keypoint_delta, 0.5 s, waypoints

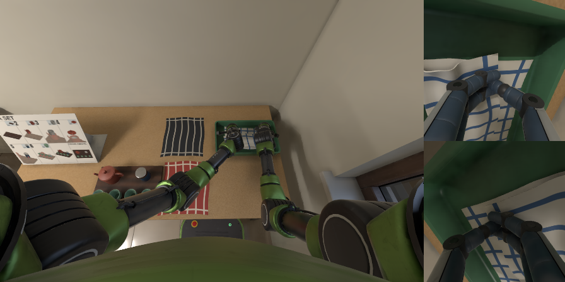R 292 869 522, 11 94 32, -32 34 -89, 0, tips 0 1 141, 12 -1 144, -12 0 144. L 109 868 517, 0 94 34, -1 -34 94, 0, tips 0 -2 141, 12 0 144, -12 0 144. Base. Camera 1655, 0 88 48, 100 0 0

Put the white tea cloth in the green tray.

R499509492500500500500500500t500519487i500483490m500483490 L499509487500499504500502496t500479486i500518489m500518489 B500500500
